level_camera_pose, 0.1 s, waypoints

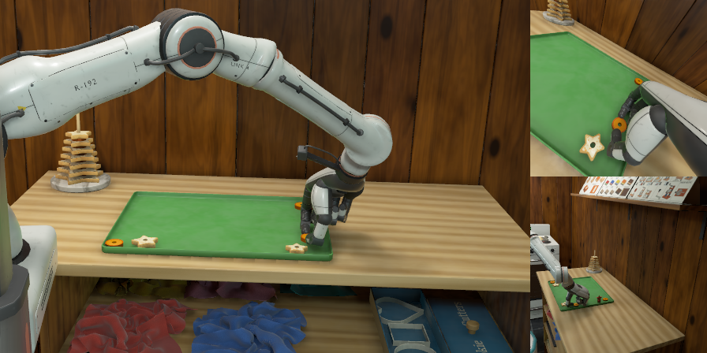R 108 571 1399, -22 97 -7, -13 4 99, 15, tips 24 40 154, 25 91 156, 9 61 98, -14 57 87, -30 57 79. Base. Camera 573, 1 29 96, 100 -3 0
R527643600478597493487504599015t500500500i500500500m500500500r500500500l500500500 B500500500

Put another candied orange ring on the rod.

R527643600479598493487504599000t501507498i501494498m500500496r500501496l500501497 B501500500
